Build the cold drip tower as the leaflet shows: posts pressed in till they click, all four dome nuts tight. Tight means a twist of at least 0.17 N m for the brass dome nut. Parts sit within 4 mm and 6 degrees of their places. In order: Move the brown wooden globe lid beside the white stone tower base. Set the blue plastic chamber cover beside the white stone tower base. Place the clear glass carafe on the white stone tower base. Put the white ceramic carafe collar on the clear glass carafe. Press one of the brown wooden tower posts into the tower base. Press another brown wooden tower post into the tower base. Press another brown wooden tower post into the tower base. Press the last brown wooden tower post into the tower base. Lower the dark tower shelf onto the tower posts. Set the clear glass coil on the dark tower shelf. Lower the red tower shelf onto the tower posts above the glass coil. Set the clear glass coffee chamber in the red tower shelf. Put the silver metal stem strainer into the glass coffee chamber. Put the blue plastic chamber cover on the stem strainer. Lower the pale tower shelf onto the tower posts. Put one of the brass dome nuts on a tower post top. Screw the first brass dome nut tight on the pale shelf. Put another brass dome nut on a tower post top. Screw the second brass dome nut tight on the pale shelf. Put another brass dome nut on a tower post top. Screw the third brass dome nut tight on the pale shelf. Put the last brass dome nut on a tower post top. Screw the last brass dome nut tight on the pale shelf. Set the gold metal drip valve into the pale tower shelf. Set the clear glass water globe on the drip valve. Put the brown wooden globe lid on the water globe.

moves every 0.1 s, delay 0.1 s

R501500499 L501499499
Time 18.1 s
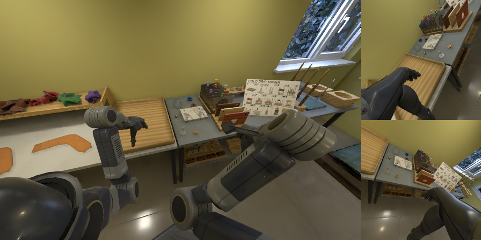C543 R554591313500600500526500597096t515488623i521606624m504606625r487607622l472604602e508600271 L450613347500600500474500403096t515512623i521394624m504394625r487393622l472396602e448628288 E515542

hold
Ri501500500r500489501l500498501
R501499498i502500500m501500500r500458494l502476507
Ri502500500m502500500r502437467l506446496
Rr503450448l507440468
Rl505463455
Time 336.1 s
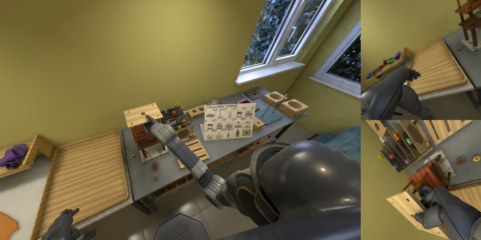C546 R455619369435490576501599514005t516534624i521555626m504553625r488554620l473551609e537633281 L405652257491599510567513427096t515512623i521394624m504394625r487393622l472396602e500615221 E474546

R500504499
R500504499
hold
hold
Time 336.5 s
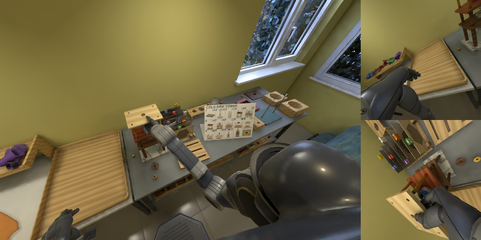C546 R455621369436490576501599514005t516534624i521555626m504553625r488554620l473551609e537633281 L405652257491599510567513427096t515512623i521394624m504394625r487393622l472396602e500615221 E474546

R501499499
hold
hold
R500503499
R500507499
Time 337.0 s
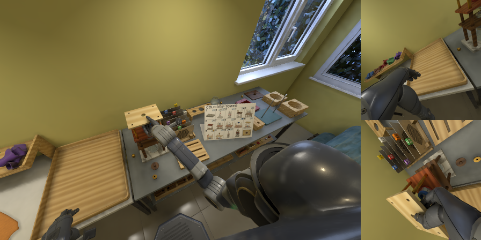C546 R455621369436490576501599514005t516534624i521555626m504553625r488554620l473551609e537633280 L405652257491599510567513427096t515512623i521394624m504394625r487393622l472396602e500615221 E474546

R500507498
R501505498
R501504499
R500502499
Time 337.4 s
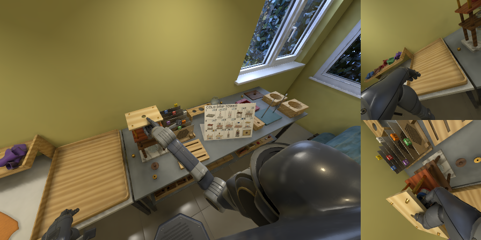C546 R455624369436490576501599514005t516534624i521555626m504553625r488554620l473551609e538634279 L405652257491599510567513427096t515512623i521394624m504394625r487393622l472396602e500615221 E474546

R500501499
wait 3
Rt501518494i499493497m500491495
Rt500507498i500497499m500497498
Rt500499500i500501500m500501500r500501500l500501500
Rt500498500i500502500m500502500r500502500l500502500
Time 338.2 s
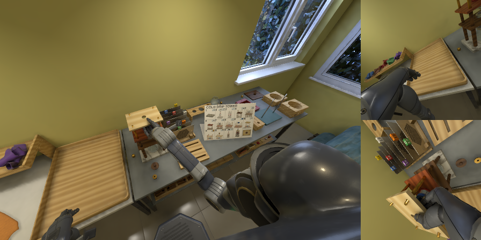C546 R455625369436490576501599514006t515533625i521555626m504553625r488554620l473551609e538634279 L405652257491599510567513427096t515512623i521394624m504394625r487393622l472396602e500615221 E474546

Rt500498500i500503500m500503500r500504500l500504500
Rt500497500i500504500m500504500r500505500l500505500
Rt500491500i500511500m501513500r500510501l499515500
Rt500494500r500510501
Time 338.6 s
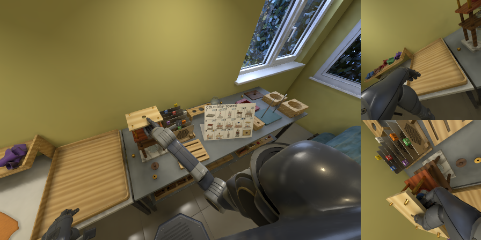C546 R455625369436490576501599514014t515529625i521559626m504557625r488559620l473556609e538634279 L405652257491599510567513427096t515512623i521394624m504394625r487393622l472396602e500615221 E474546

Rt500498500m500508500l499510500
Rl500505500
hold
hold
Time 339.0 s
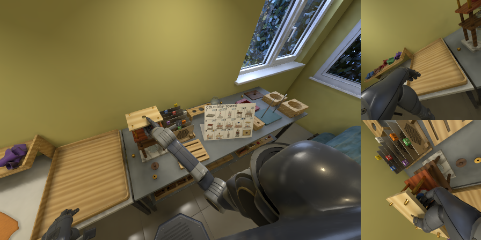C546 R455625369436490576501599514027t515526625i521567626m504568625r488567621l472569609e538634279 L405652257491599510567513427096t515512623i521394624m504394625r487393622l472396602e500615221 E474546

hold
R502498496498500499500
R504498492495500497500
R505497488493500496500
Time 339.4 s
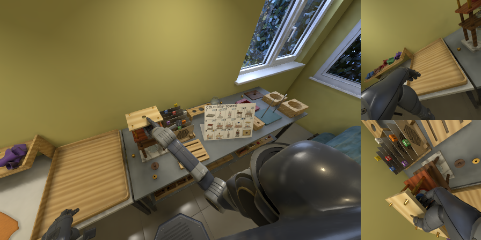C546 R456625367435494576503599510027t515526625i521567626m504568625r488568621l473570609e538634279 L405652257491599510567513427096t515512623i521394624m504394625r487393622l472396602e500615221 E474546

R506496486491500496500
R507496485493500497500
R508497484
R508498483499500500500
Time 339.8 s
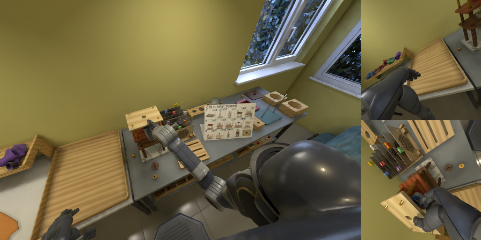C546 R459624361435504576507600501027t515526625i521567626m504568625r488568621l473570609e538634279 L405652257491599510567513427096t515512623i521394624m504394625r487393622l472396602e500615221 E474546

R508496483
R507485486
R505473490
R502465495
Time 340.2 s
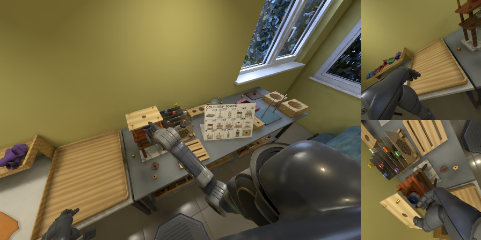C546 R462618355435504576507600501027t515526625i521567626m504568625r488568621l472570609e538634278 L405652257491599510567513427096t515512623i521394624m504394625r487393622l472396602e500615221 E474546

R500466498
R500478499
R500491499
hold
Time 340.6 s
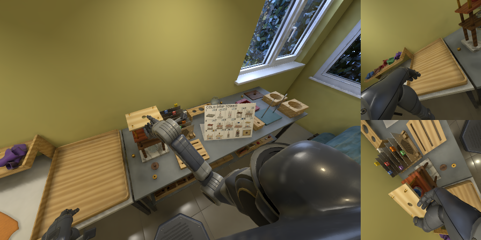C546 R462608355435504576507600500027t515526625i521567626m504568625r488568621l472570609e535632285 L405652257491599510567513427096t515512623i521394624m504394625r487393622l472396602e500615221 E474546

hold
hold
hold
R500501499
hold
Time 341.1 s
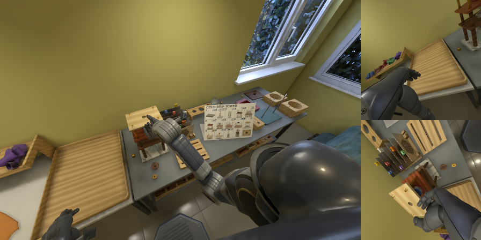C546 R462608355435504576507600501027t515526625i521567626m504568625r488568621l472570609e535632285 L405652257491599510567513427096t515512623i521394624m504394625r487393622l472396602e500615221 E474546

R501500499
hold
hold
R500499499
B500503503
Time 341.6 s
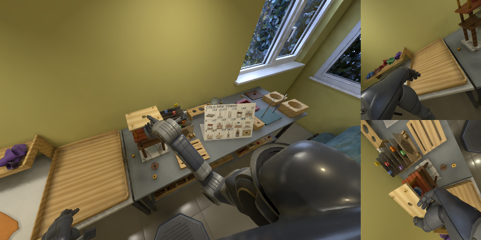C546 R462608355435504576507600501027t515526625i521567626m504568625r488568621l472570609e535632284 L405652257491599510567513427096t515512623i521394624m504394625r487393622l472396602e500615221 E474546

B501512511
B502525524
B503539536
B504549545
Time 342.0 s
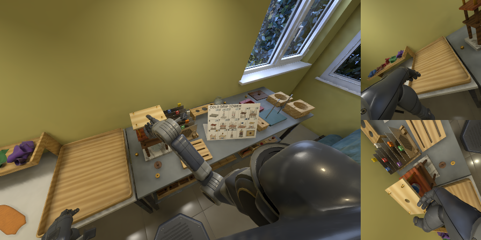C546 R460608354435504576506600500027t515526625i521567626m504568625r488568621l473570609e528632283 L403651256491599509567513427096t515512623i521394624m504394625r487393622l472396602e494615219 E474546

B504554550
B504555552
B503553549
B503546543
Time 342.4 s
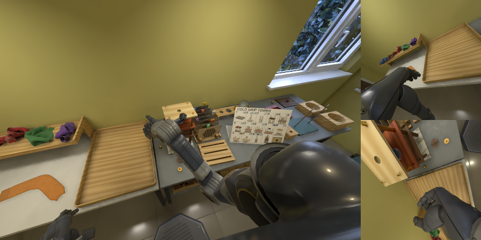C546 R462609354435504576508600501027t515526625i521567626m504568625r488568621l473570609e533632284 L405652257492599510567513427096t515512623i521394624m504394625r487393622l472396602e499615220 E474546

R505499499500500500500 B503535534
B502523522
R505500503 B501510509
hold
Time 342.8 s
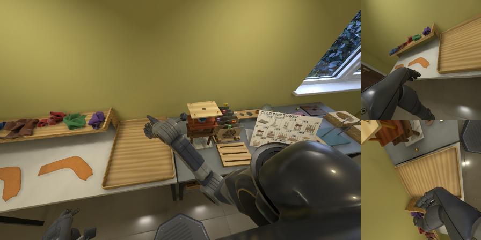C546 R463608355435505576508600501027t515526625i521567626m504568625r488568621l472570609e537632285 L406652257492599510567513427096t515512623i521394624m504394625r487393622l472396602e502614222 E474546

hold
hold
hold
hold
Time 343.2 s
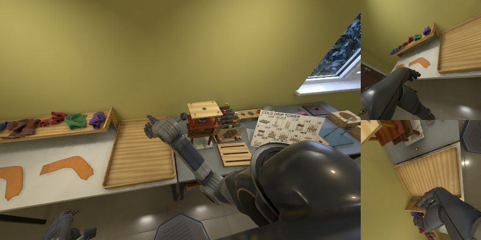C546 R461608355435504576507600500027t515526625i521567626m504568625r488568621l473570609e533632284 L404651257491599510567513427096t515512623i521394624m504394625r487393622l472396602e498615220 E474546

hold
hold
hold
hold
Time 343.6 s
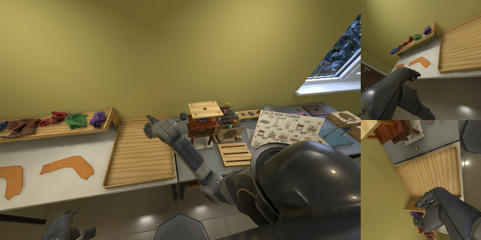C546 R462608355435505576508600501027t515526625i521567626m504568625r488568621l473570609e535632285 L405652257492599510567513427096t515512623i521394624m504394625r487393622l472396602e500615221 E474546

R508506506496510509500t500497500i500503500m500503500r500504500l500504500
R514514512492520518500t500495500i500506500m500506500r500506500l500506500
R514522513490525522500
R513528512489526523500
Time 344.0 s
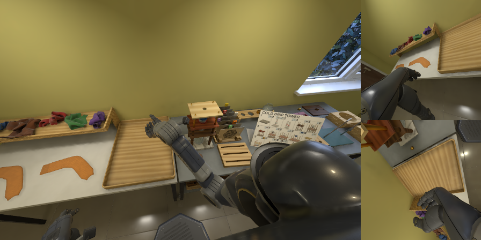C546 R466613359451501587489599493034t515523625i521572626m504572625r488572621l473574609e537633279 L405652257491599510567513427096t515512623i521394624m504394625r487393622l472396602e500615221 E474546

R512531511489526523500
R512531511489527524500
R511531511489527524500
R511530511489527524500
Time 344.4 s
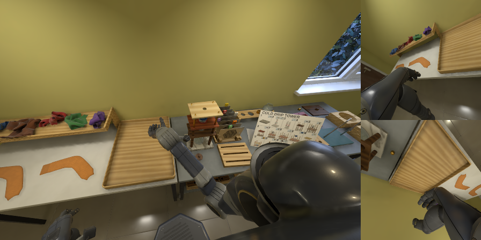C546 R473627366489507599451586489038t515521625i521573626m504574625r488573621l473576609e538635274 L405652257491599510567513427096t515512623i521394624m504394625r487393622l472396602e500615221 E474546

R511530511488527524500
R511530512488527524500
R511529513489527523500
R511529513489526523500
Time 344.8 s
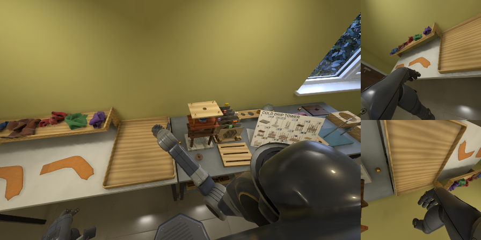C546 R479641371525527593421562503038t515521625i521573626m504574625r488573621l473576609e537634275 L405652257491599510567513427096t515512623i521394624m504394625r487393622l472396602e500615221 E474546

R512529513489526524500
R513529514489527524500
R513529514489527524500
R513529514489527524500
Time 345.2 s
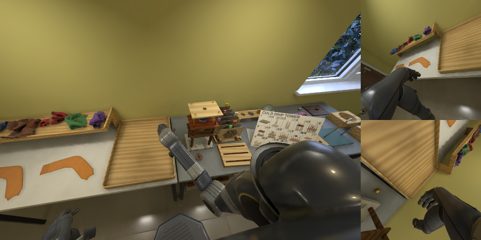C546 R485656377545554571411534530038t515521625i521573626m504574625r488573621l473576609e534633278 L405652257491599510567513427096t515512623i521394624m504394625r487393622l472396602e500615221 E474546

R514529514489527524500
R514529515490526524500
R515529515490526524500
R516529514489527524500
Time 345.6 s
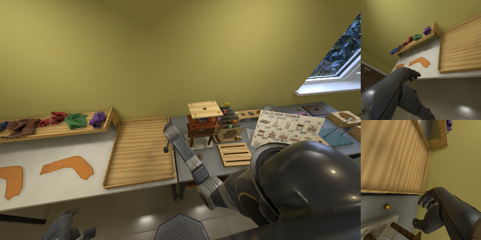C546 R491670383543580541422510562038t515521625i521573626m504574625r488573621l473576609e531632283 L405652257491599510567513427096t515512623i521394624m504394625r487393622l472396602e500615221 E474546

R516529514489527523500
R516530514490525522500
R515532512492521519500
R512532509494516514500
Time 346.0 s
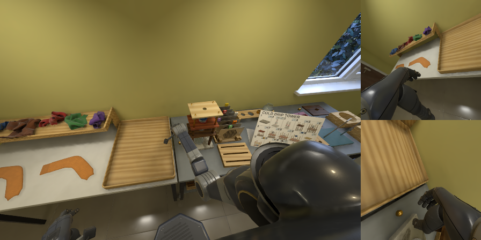C546 R497685388522597512451500587038t515521625i521573626m504574625r488573621l473576609e528630289 L405652257491599510567513427096t515512623i521394624m504394625r487393622l472396602e500615221 E474546

R507528505497508508500
R503522501
R501512499500500500500
hold
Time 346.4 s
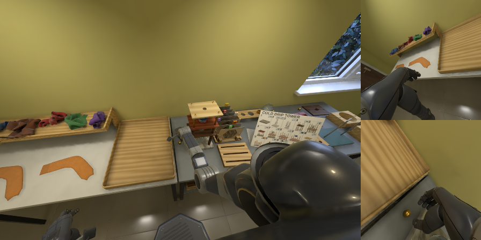C546 R499697390513599505461500592038t515521625i521573626m504574625r488573621l473576609e528628292 L405652257491599510567513427096t515512623i521394624m504394625r487393622l472396602e500615221 E474546

R500499499
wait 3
Rt500498500i500502500
Rt500492501i500509502m500505501r500495498l500499500
Rt500481501i501517502m501516502r500481487l503485497
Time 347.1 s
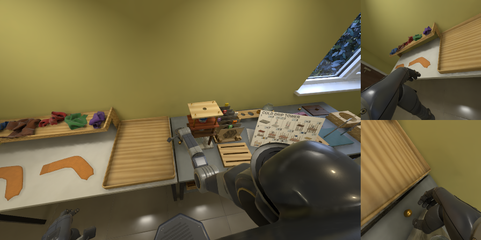C546 R499697390514599506460500592039t515520625i521575626m504574625r488573621l473576609e528628292 L405652257491599510567513427096t515512623i521394624m504394625r487393622l472396602e500615221 E474546

Rt500473499i502526499m502526501r502470468l505470483
Rt500476497i502522497m502526499r502474455l506466462
Rt500485497r502487464l503481458
Ri501505498l501495474
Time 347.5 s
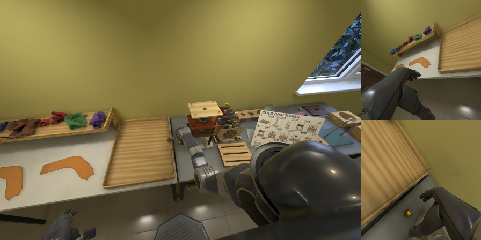C546 R499697390514599506460500592096t515492624i523603625m506602626r490540580l479540580e528628292 L405652257491599510567513427096t515512623i521394624m504394625r487393622l472396602e500615221 E474546

Rl500500491
Rr500501495l500500495
Ri500503499r500500498l501500498
Rt500506502i500499500m500498500r500501497l500501497
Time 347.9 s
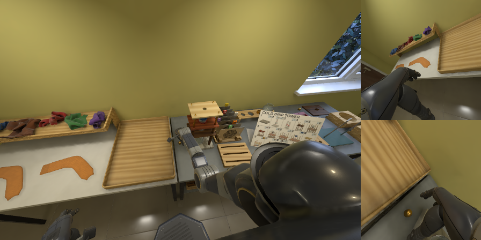C546 R499697390514599506460500592096t515488623i524602626m506606626r490540568l478539561e528628292 L405652257491599510567513427096t515512623i521394624m504394625r487393622l472396602e500615221 E474546

R500500499t500516502i500491500m500490500
R500501499t500516501i500490500m500489500l500500499
R499503500m500489500
R498505501501501500500t500507499i500492499m500489500
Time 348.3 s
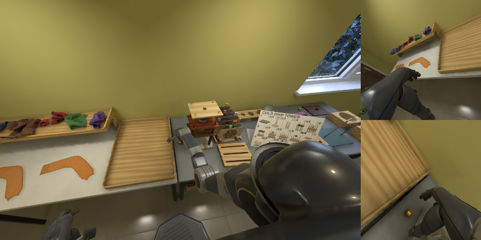C546 R499698390514599506460500592076t515503625i523592626m506596626r490540566l479539560e528628292 L405652257491599510567513427096t515512623i521394624m504394625r487393622l472396602e500615221 E474546

R498511501t500512500i500490500m500489500
R499518499t500514500i500489500m500488500
R500520499t500511500i500489500m500488500
R501517499t500501500i500499500m500498500
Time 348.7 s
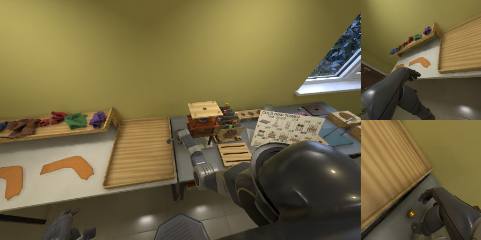C546 R499704391514599506461500592050t515517625i523581626m506581626r490540566l479539560e527626295 L405652257491599510567513427096t515512623i521394624m504394625r487393622l472396602e500615221 E474546

R501512499t501512498i500493499m500493498r500500498l500500498
R500508499t500502500i500496500m500496500r500499500l501500500
R500505499t501511498i500492499m500492498r500500499l500500499
R500504499t499496500i500499500m500500501r500500501l500500501
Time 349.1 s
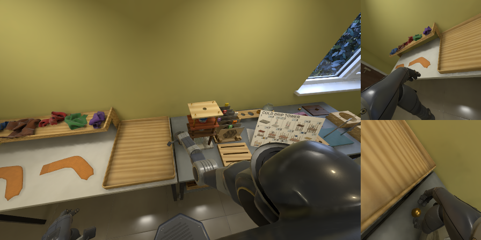C546 R499709391514599506461500592035t515524624i523574625m506574625r490540565l479539559e526625298 L405652257491599510567513427096t515512623i521394624m504394625r487393622l472396602e500615221 E474546

R500502499m501500500
R500500499t499494501
hold
hold
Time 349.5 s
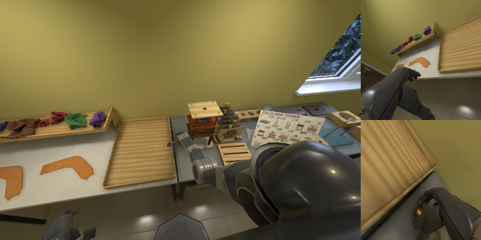C546 R499711391514599506461500592038t515520624i523573625m507573625r490540566l478539560e526625298 L405652257491599510567513427096t515512623i521394624m504394625r487393622l472396602e500615221 E474546

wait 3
R500498499
hold
hold
Rt500503500i500498500m500498500
Rt500505500i500496500m500496500
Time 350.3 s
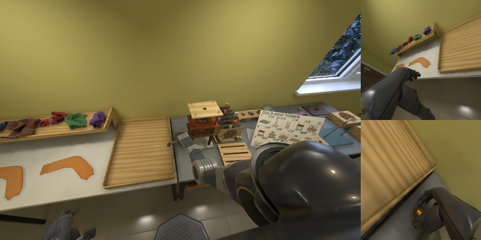C546 R499710391514599506461500592037t515521624i523573625m507573625r490540566l478539560e526625298 L405652257491599510567513427096t515512623i521394624m504394625r487393622l472396602e500615221 E474546

Rt500505500i500496500m500496500
Rt500504500i500496500m500496500
Rt500504500i500496500m500496500
Rt500504500i500496500m500496500
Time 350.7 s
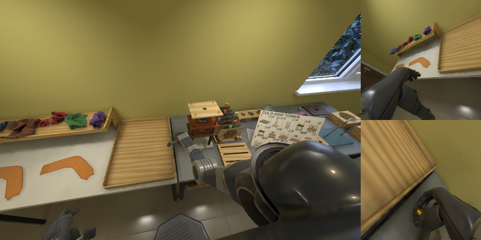C546 R499710391514599506461500592026t515526624i523567625m507567625r490540566l478539560e526625298 L405652257491599510567513427096t515512623i521394624m504394625r487393622l472396602e500615221 E474546

Rt500504500i500496500m500496500
Rt500504500i500496500m500496500
Rt500499500i500496500m499500500
Rt500502500i500499500m499499500
Rt501509498i500498499m500497499r500500499l500500499
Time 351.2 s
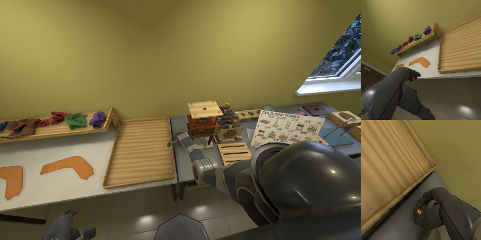C546 R499710391514599506461500592021t515528625i524563626m506565625r490540566l478539560e526625298 L405652257491599510567513427096t515512623i521394624m504394625r487393622l472396602e500615221 E474546

Rt501514496i499496498m500494498r500500497l501500497
Rt501510497i499496499m500495498
R500498499t501510497i499495499m500494498r500500497l501501497
R500487499r500500497l501501497
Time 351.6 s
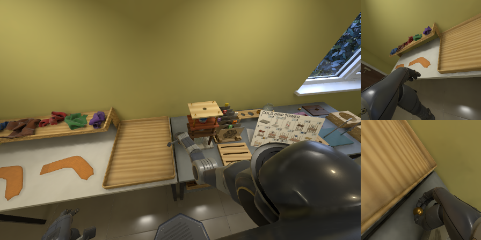C546 R499710391514599506461500592018t515531624i524563625m506564625r490540563l479539557e526625298 L405652257491599510567513427096t515512623i521394624m504394625r487393622l472396602e500615221 E474546

R500472499r500500497
R500457498r500500497l500500498
R500447498t501512496i499494498m499494497r500501497l500500498
R500441499t501514496m499493497l500500498
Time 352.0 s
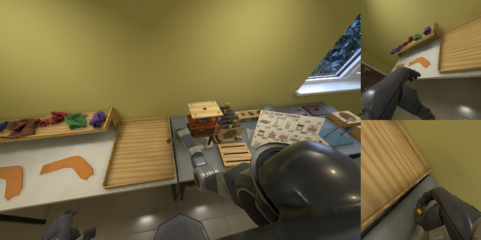C546 R499693391514599507461499592018t515531624i524563625m506564625r490540559l479540553e528629291 L405652257491599510567513427096t515512623i521394624m504394625r487393622l472396602e500615221 E474546

R500439499t501515496i499493498m500492497r500501498l500501498
R500438500
R500437500r499501498
R500436500t501515495l500501499
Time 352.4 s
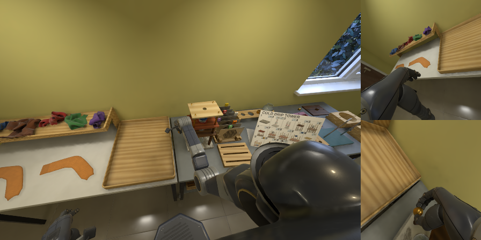C546 R499666390514599507461499592017t515531624i524563625m506564625r490541557l479541552e527628291 L405652257491599510567513427096t515512623i521394624m504394625r487393622l472396602e500615221 E474546

R500437499
R500437499r500502499e487487519
R500437499
R500436500
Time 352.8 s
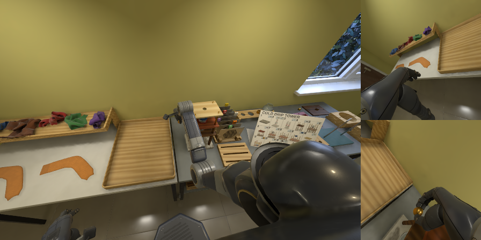C546 R498639390513599507461499592017t516531624i524563625m506564625r490543556l478542551e523624298 L405652257491599510567513427096t515512623i521394624m504394625r487393622l472396602e500615221 E474546

R501436500
R503437501
R506439503499499500500
R513451507500492500500
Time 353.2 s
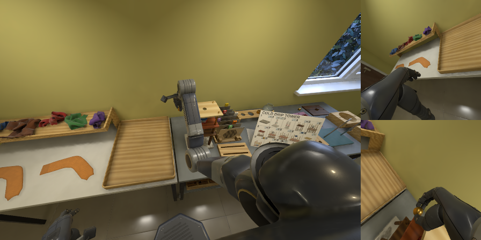C546 R500611391513599506461500592017t516531624i524563625m506564625r490543556l478542551e518613311 L405652257491599510567513427096t515512623i521394624m504394625r487393622l472396602e500615221 E474546

R521468511500484500500
R526483514500478500500
R529493516500475500500
R529502516500477500500
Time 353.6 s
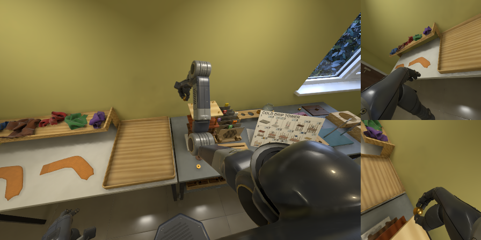C546 R510602398511599510434500575017t516531624i524563625m506564625r490543556l478542551e524605321 L405652257491599510567513427096t515512623i521394624m504394625r487393622l472396602e500615221 E474546

R527507515501481500500
R518513510501489500500
R508518504500496500500
R501514499
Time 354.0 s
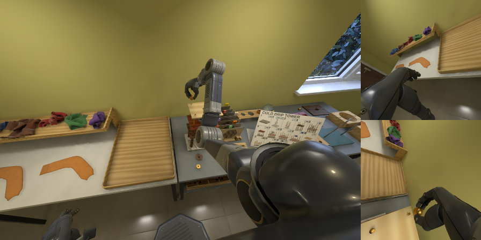C546 R518608403509599512421500562017t516531624i524563625m506564625r490543556l478542551e530603323 L405652257491599510567513427096t515512623i521394624m504394625r487393622l472396602e499615220 E474546

hold
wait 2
R500499499
hold
Rt500514496
